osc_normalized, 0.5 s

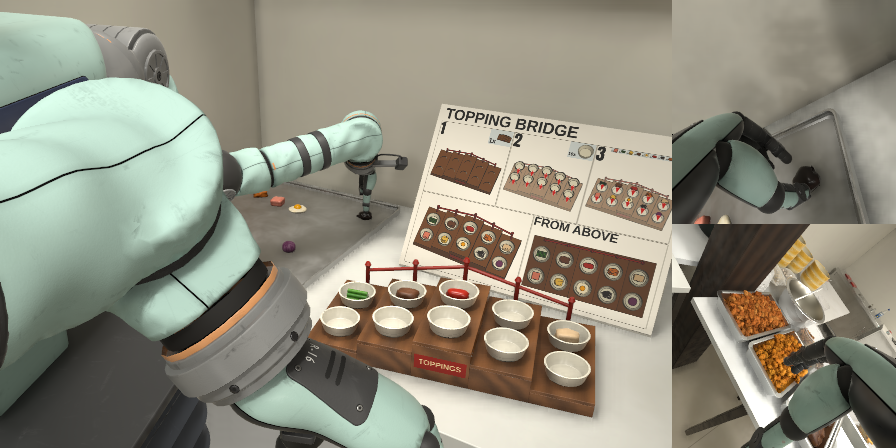R 390 -209 284, 0 0 -100, 100 0 0, 81, tips 13 -10 103, 18 89 104, 3 89 105. L 249 754 38, 0 0 -100, 14 -99 0, 15, tips 13 -20 105, 13 -59 105, 5 -37 62. Base. Camera 420 -430 557, -18 89 -43, 98 19 0

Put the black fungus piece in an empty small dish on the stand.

[0.000, 0.000, 0.000, 0.000, 0.000, 0.000, -1.00, 0.000, 0.000, 0.000, 0.000, 0.000, 0.000, 0.000, 0.000, 0.000, -0.005, -0.002, -0.107, 0.000, 0.000, 0.000, 0.50, 0.000, 0.000, 0.000, 0.000, 0.000, 0.000, 0.000, 0.000, 0.000, 0.000, 0.000, 0.000]
